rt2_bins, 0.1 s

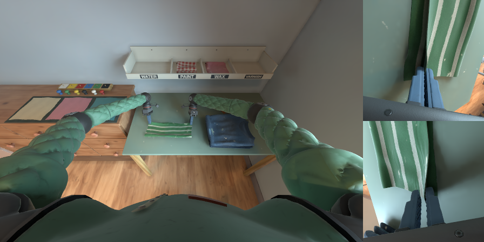R 761 -79 785, -60 10 -79, 80 9 -60, 10. L 769 273 787, -60 -10 -79, -80 9 59, 2. Base. Head 0 52. Camera 144 2 1620, 61 0 -79, 0 -100 0

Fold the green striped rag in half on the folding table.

0 128 128 129 128 128 128 220 128 128 129 128 128 128 225 128 128 128 128 128
